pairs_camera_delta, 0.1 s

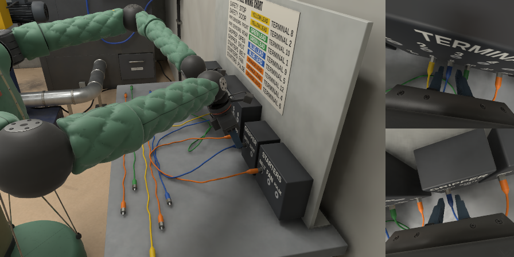R 137 39 934, 43 74 51, 14 51 -85, 27. L 95 -58 1141, 45 72 53, 20 50 -84, 29. Base. Camera 600, 0 -86 -51

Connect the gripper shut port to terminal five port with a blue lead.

R: position x=-17 y=-11 z=-17 rotation rx=+0.0 ry=+6.0 rz=+3.6 grip=+3 | L: position x=-31 y=-28 z=-7 rotation rx=-0.4 ry=-5.2 rz=-3.0 grip=-4 | base forward=+0 left=+0 turn_left=+0.0
